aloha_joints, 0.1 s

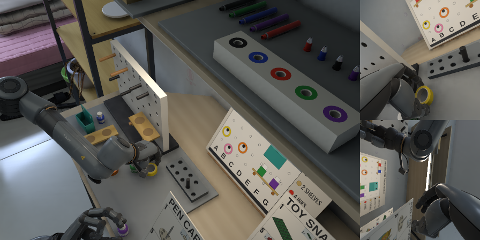R joints 25 87 -81 116 -72 -94 98, 489 -360 179, 79 -61 -1, 40 50 77, 27, tips 17 25 123, 26 69 125, 6 68 125, -13 40 67. L joints 79 -5 -86 44 44 -80 106, 658 -130 46, 3 2 -100, -86 -51 -4, 24, tips 16 -17 123, 26 -71 125, 6 -44 71, -13 -40 63. Torso joints 731. Camera 476 -727 921, 30 62 -73, 90 -44 0
[1.375, -0.096, -1.498, 0.763, 0.775, -1.400, 1.841, 0.25, 0.016, -0.017, 0.123, 0.026, -0.071, 0.125, 0.006, -0.044, 0.071, -0.013, -0.040, 0.063, 0.442, 1.526, -1.412, 2.023, -1.258, -1.635, 1.705, 0.28, 0.017, 0.025, 0.123, 0.026, 0.069, 0.125, 0.006, 0.068, 0.125, -0.013, 0.040, 0.067, 0.731]

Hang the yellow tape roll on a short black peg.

[1.388, -0.021, -1.497, 0.919, 0.717, -1.473, 1.819, 0.09, 0.018, -0.031, 0.121, 0.025, -0.058, 0.122, 0.006, -0.044, 0.068, -0.013, -0.040, 0.060, 0.441, 1.525, -1.413, 2.023, -1.258, -1.635, 1.705, 0.28, 0.017, 0.024, 0.123, 0.026, 0.069, 0.125, 0.006, 0.068, 0.125, -0.013, 0.040, 0.066, 0.731]
